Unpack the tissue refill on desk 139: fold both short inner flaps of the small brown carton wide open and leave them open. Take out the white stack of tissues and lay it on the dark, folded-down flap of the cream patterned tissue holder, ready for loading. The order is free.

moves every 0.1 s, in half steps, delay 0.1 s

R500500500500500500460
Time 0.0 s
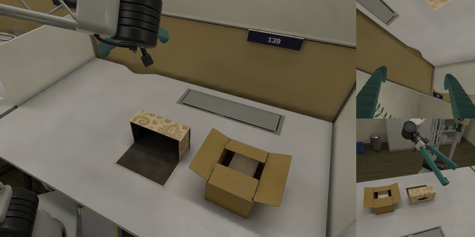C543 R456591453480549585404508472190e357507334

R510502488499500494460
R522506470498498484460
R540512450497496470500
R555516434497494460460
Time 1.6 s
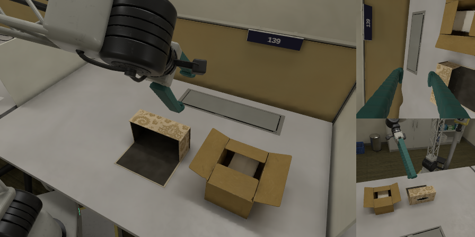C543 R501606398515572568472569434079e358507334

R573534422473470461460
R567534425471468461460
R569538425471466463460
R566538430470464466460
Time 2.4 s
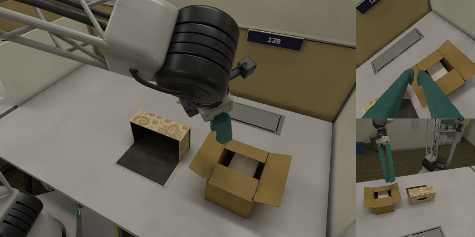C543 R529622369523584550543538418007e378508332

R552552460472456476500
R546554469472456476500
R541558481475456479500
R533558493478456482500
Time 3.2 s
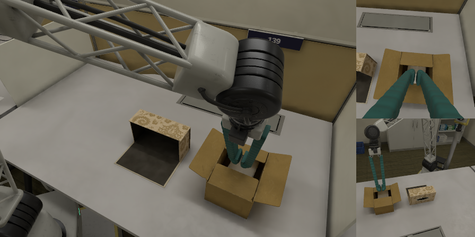C543 R544642361519591537587501451004e400512331

R500502500
hold
hold
R504520509
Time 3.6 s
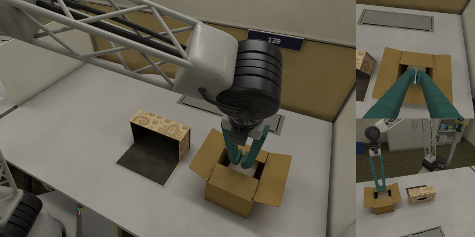C543 R544643361519591536588500453004e400512331

R508542519
R512560524
R512560524
R514562524
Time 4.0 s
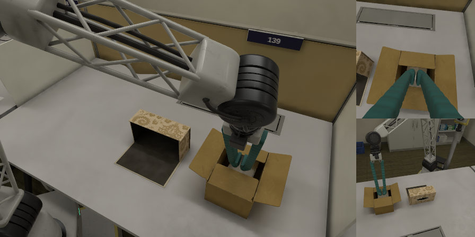C543 R546652365519591536588500452004e403513332

R513554522
R511528520
R508496519
R511466520
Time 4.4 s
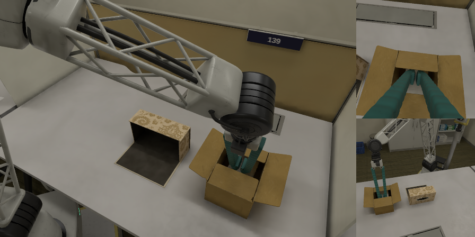C543 R548661370519591536588500452004e409515333

R511450522
R515444529500500500500
R519450537
R527468545
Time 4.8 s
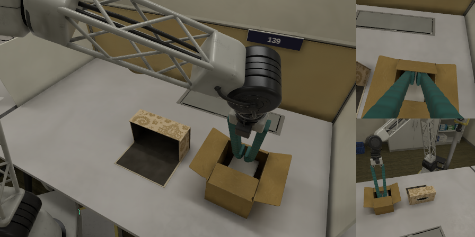C543 R551651375519592535588500452003e408515335

R528486551
R531496555
R531494557
R531502555
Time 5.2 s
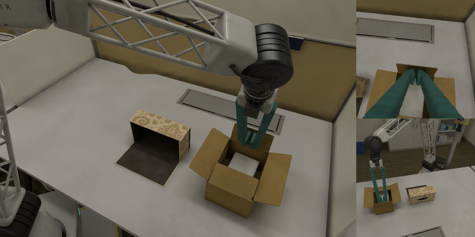C543 R557648386519592535588500452003e413516338

R525512550
R520520536
R511514522
R500488500
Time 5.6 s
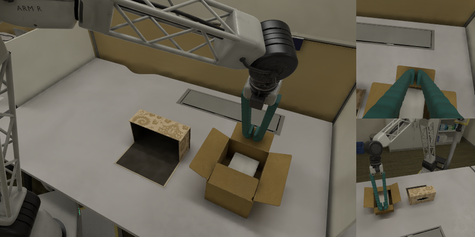C543 R562650395519592535588500452004e420518342

R489464480498500500500
R476462458485500507500
R470482447472500514500
R471498445466500520500
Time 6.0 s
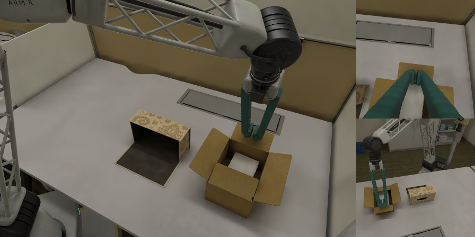C543 R559645389516594530588500452004e417518341

R471508445462500521500
R472516449462500521500
R472516449462500521500
R472516449460500523500
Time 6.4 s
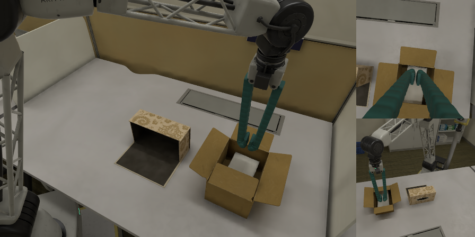C543 R553646378503600505588500452004e424520347

R474518448460500523500
R474526448464500520500
R474536448467500518500
R477550460476500512500
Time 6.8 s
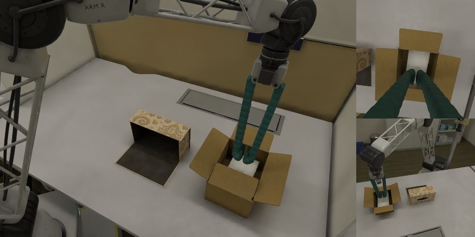C543 R547651368490598481588500452004e435526354

R483556471487500507500
R487544478
R489526480
R489486480
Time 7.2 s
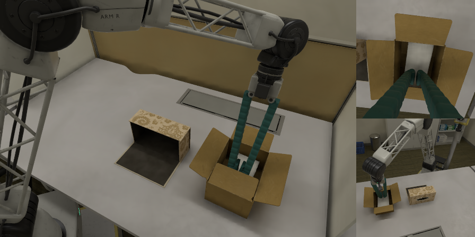C543 R544661362485595473588500452004e439529357

R486452476
R483438471
R479444462
R475462454
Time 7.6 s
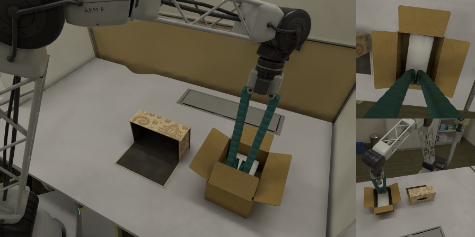C543 R541651356486595473588500452002e435526354

R472480449
R469488443
R468492440
R468502442
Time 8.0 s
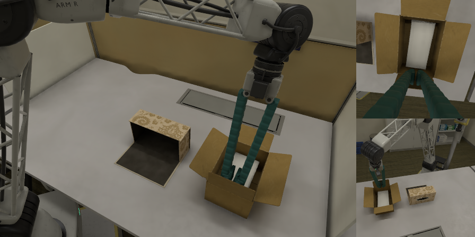C543 R535647345486595474588500452003e427522348

R471514445
R479520460
R486518474
R493512487
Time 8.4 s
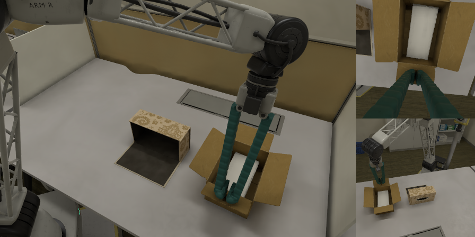C543 R530650335485595474588500452004e422519344

hold
hold
hold
R505482511500500500540
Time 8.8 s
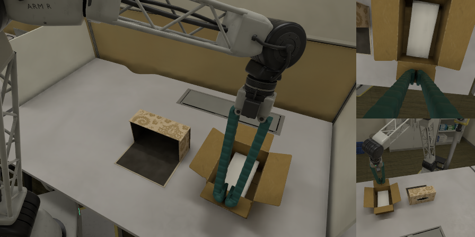C543 R529651334485595473588500452004e421519344

R511464522502500500540
R520462536513500493540
R526472543522500487540
R525486546529500483540
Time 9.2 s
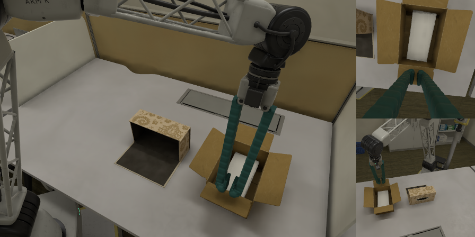C543 R532645340488597478588500452012e420519344

R523500546533500482540
R521506540535500482540
R523508540535500482540
R523506540535500482535
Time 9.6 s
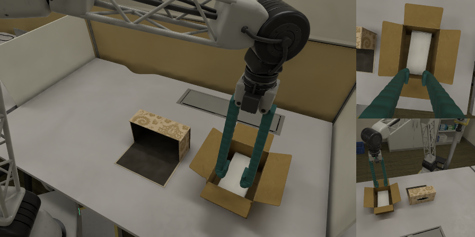C543 R537645349500600500588500452048e412516339

R523508540535500482500
R524514542532500480500
R524520542531500481500
R521534538525502484500
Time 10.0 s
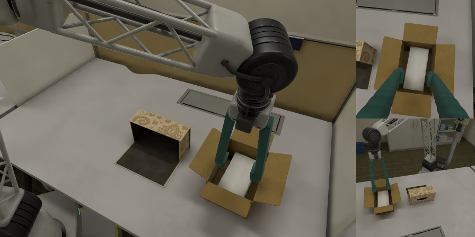C543 R542647358511597522588500453078e406514334

R519550531518502490500
R514558526511500493500
R510560518
R505550513
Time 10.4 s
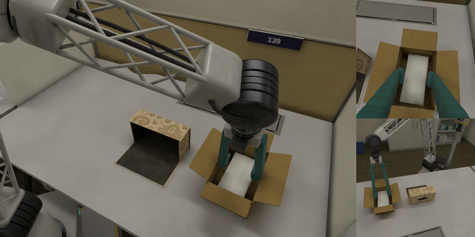C543 R545657364517593533588500452078e406514333

R507540511
R503520505
hold
hold
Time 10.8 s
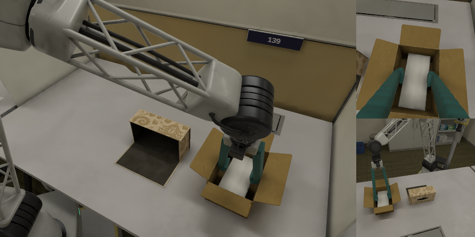C543 R546665366518593533588500452078e410515333

hold
R500516500
R500532498
R500540500
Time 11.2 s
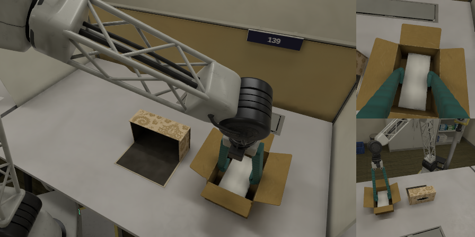C543 R546667366518593533588500452078e410515333

R498538500
R500540500
R498542500
R498546500
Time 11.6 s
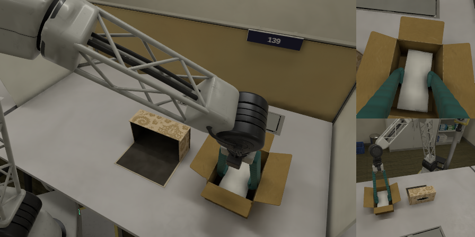C543 R547675366519593533588499452078e413516333

R498550500499500504500
R496544501489500513500
R496534501476500522500
R498528502471500527500
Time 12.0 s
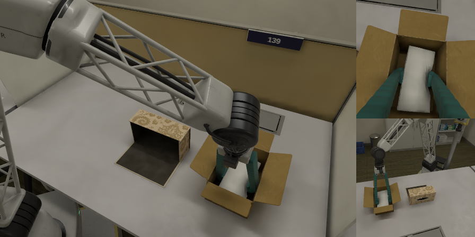C543 R546678365518595525588496452079e414516335

R498526502471500527500
R498524500471498527500
R498524498471498525500
R498524498471498525500
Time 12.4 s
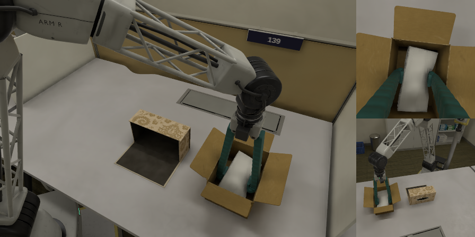C543 R546679365504600501587497451079e424520344

R498524498473498525500
R496524499473498525500
R495522497471498525500
R495520497471500525500
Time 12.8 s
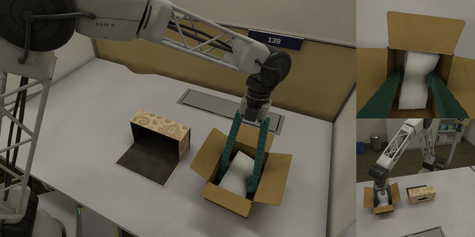C543 R546679365491597477588496452079e438528355

R497518497475500524500
R497518497498500511500
R498518498522498497500
R498516498536500488500
